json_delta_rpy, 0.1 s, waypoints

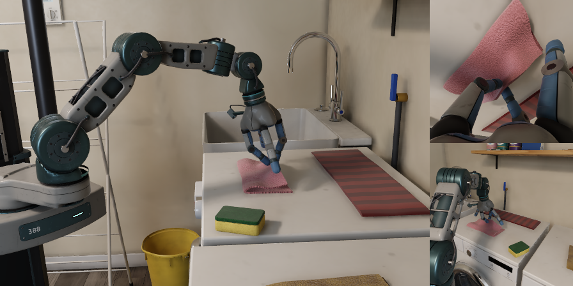R 426 545 59, 17 17 -97, 68 69 25, 2, tips 0 -10 159, 114 0 147, 0 11 159, -113 0 147. Camera 1127 -386 430, -67 69 -27, 72 69 -3

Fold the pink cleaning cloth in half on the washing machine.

{"arm": {"position": {"x": 6.2, "y": 6.4, "z": -3.9}, "rotation": {"roll": 1.7, "pitch": -1.4, "yaw": -0.1}, "grip": 0.00, "thumb": {"thumb_x": 0.0, "thumb_y": 5.6, "thumb_z": -3.0}, "index": {"index_x": 0.1, "index_y": 0.0, "index_z": -0.6}, "middle": {"middle_x": 0.0, "middle_y": -7.6, "middle_z": -3.6}, "ring": {"ring_x": 0.1, "ring_y": 0.0, "ring_z": 0.1}}}
